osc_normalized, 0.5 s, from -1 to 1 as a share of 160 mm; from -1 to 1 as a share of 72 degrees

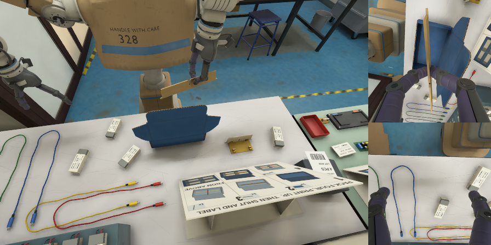R 274 -385 189, 0 0 -100, 0 100 0, 126, tips 0 -74 146, 0 74 147. L 338 149 293, 1 -16 -99, 97 25 -3, 0, tips 0 6 145, 0 -7 146. Base. Camera 738 47 659, -55 9 -83, 15 99 1

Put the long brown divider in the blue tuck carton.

[0.001, 0.002, 0.000, 0.000, 0.000, 0.000, -1.00, 0.000, 0.000, 0.000, 0.000, 0.000, 0.000, 0.018, -0.209, -0.807, -0.002, 0.002, 0.024, 1.00, 0.000, 0.000, 0.000, 0.000, 0.000, 0.000, 0.000, 0.000, 0.000]
